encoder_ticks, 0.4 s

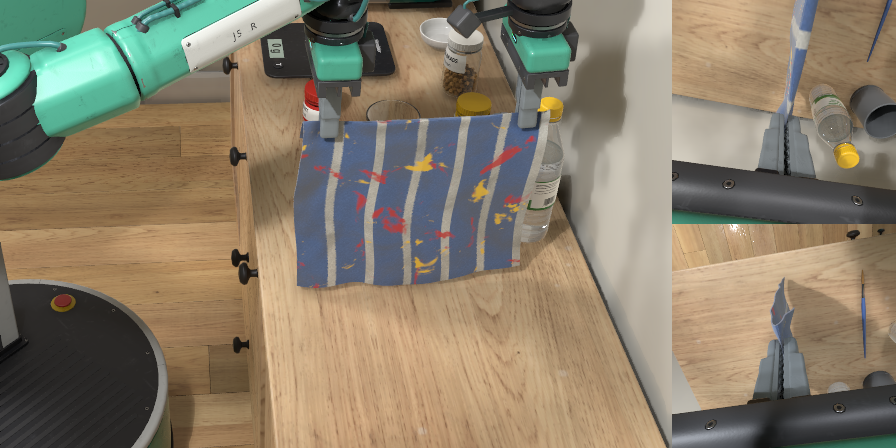R joints 102 -2 -80 67 97 -103 25, 600 121 1071, 0 0 -100, -72 69 0, 2. L joints 101 29 -83 56 88 -104 73, 761 291 1072, 5 5 -100, -72 69 0, 2. Torso joints 551. Camera 1205 -696 1788, -44 62 -65, 79 62 5
3204,2023,1139,2815,3149,875,2333,2,3200,2382,1101,2690,3045,862,2879,2,551

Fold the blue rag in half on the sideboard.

3195,2033,1129,2824,3134,881,2326,1,3187,2373,1105,2687,3037,885,2886,1,551
